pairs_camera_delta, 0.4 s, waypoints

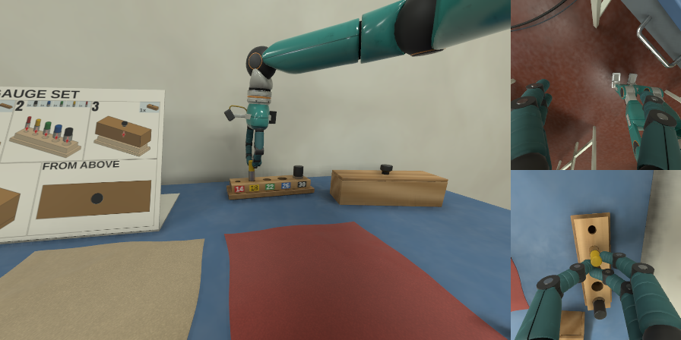R -2 -24 537, -7 95 32, -19 -32 93, 0, tips 0 -11 144, 12 13 147, -12 -3 142. L -392 196 -176, 0 97 25, 70 -18 70, 126, tips 0 75 145, 12 -74 147, -12 -74 147. Base. Head -46 14. Camera 1063, 0 -97 -25

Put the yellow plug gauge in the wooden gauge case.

R: position x=+1 y=+6 z=+2 thumb thumb_x=+0 thumb_y=+11 thumb_z=-5 index index_x=+0 index_y=-18 index_z=-8 middle middle_x=+0 middle_y=-3 middle_z=-2 | L: position x=+0 y=+0 z=+0 | base forward=+0 left=+0 turn_left=+0.0
